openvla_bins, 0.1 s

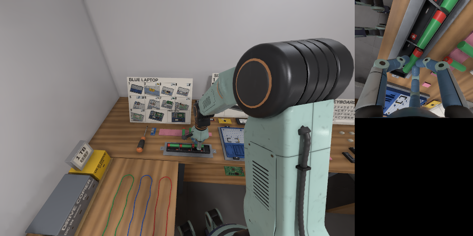R 115 147 707, 2 71 70, 7 -70 71, 12, tips 0 -19 145, 8 9 143, -7 9 143. Base. Camera 637, 0 -72 -70

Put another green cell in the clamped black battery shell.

128 128 128 128 128 128 71 128 127 128 130 128 128 126 128 128 128 128 128
